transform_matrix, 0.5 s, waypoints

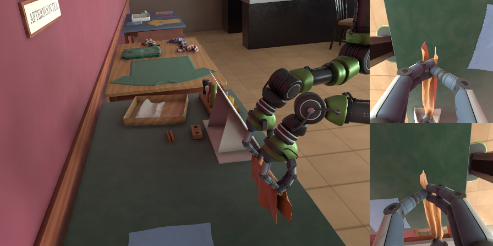R 440 -97 167, -1 1 -100, -100 6 1, 0, tips 0 -16 143, 12 -2 143, -12 -5 144. L 451 87 169, -1 1 -100, 100 -6 -1, 0, tips 0 6 143, 12 -2 146, -12 -5 143. Base. Camera 759 836 743, -8 -90 -42, -99 12 -7
right matrix: -0.059 -0.998 -0.014 0.440 -0.998 0.059 0.007 -0.097 -0.007 0.014 -1.000 0.167; gripper: 0.000; thumb: 0.000 -0.016 0.143; index: 0.012 -0.002 0.143; middle: -0.012 -0.005 0.144
left matrix: 0.058 0.998 -0.014 0.451 0.998 -0.058 0.006 0.087 0.005 -0.015 -1.000 0.169; gripper: 0.000; thumb: 0.000 0.006 0.143; index: 0.012 -0.002 0.146; middle: -0.012 -0.005 0.143
base: 0.000 0.000 0.000

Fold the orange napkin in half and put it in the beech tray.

right matrix: -0.058 -0.998 -0.013 0.439 -0.998 0.058 0.003 -0.093 -0.002 0.014 -1.000 0.168; thumb: 0.000 -0.005 0.138; index: 0.012 -0.007 0.140; middle: -0.012 -0.014 0.139
left matrix: 0.056 0.998 -0.010 0.450 0.998 -0.056 0.004 0.091 0.003 -0.010 -1.000 0.169; thumb: 0.000 -0.006 0.137; index: 0.012 0.014 0.138; middle: -0.012 -0.001 0.141
base: 0.003 -0.047 0.000
